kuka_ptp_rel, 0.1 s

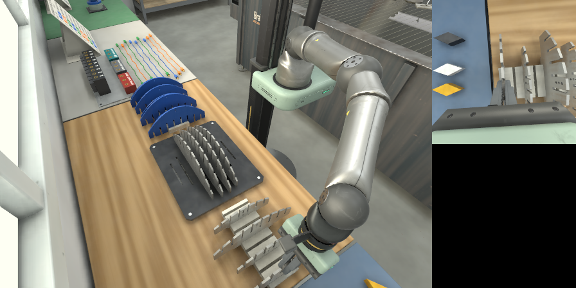R joints 20 75 -57 46 44 62 36, 599 -516 84, 1 -34 -94, -100 -1 0, 5. Torso joints 564. Base. Camera 662 -721 674, -59 32 -74, 49 87 -2

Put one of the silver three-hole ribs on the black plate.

PTP_REL {A1 0.13, A2 -1.18, A3 -0.26, A4 -0.50, A5 -0.55, A6 1.40, A7 0.02}
GRIP(0.0)
